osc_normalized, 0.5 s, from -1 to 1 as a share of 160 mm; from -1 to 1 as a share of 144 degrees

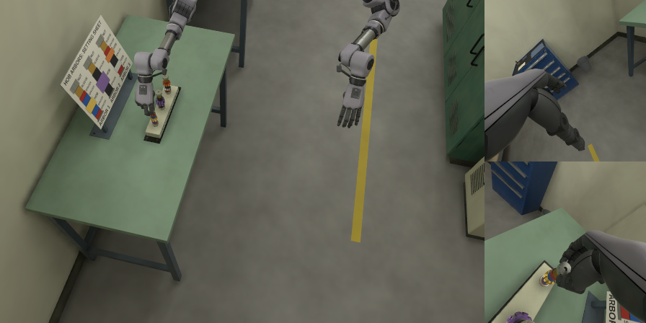R 497 -392 163, -1 1 -100, 98 18 -1, 23, tips 14 28 124, 22 66 125, 5 66 125, -12 41 57, -27 38 53. L 407 432 305, 0 0 -100, -100 0 0, 96, tips 15 12 123, 26 -105 124, 5 -106 125, -16 -106 122, -40 -102 103. Base. Camera 1511 223 1677, -49 -9 -87, -23 97 3

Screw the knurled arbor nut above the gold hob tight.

[0.005, -0.002, 0.000, 0.001, -0.002, -0.396, 0.84, 0.000, 0.000, 0.000, 0.000, 0.000, 0.000, 0.000, 0.000, 0.000, 0.000, 0.000, 0.000, -0.001, 0.005, -0.011, 0.000, 0.000, 0.000, 0.000, 0.000, 0.000, -1.00, 0.000, 0.000, 0.000, 0.000, 0.000, 0.000, 0.000, 0.000, 0.000, 0.000, 0.000, 0.000, 0.000, 0.000, 0.000, 0.000, 0.000, 0.000]
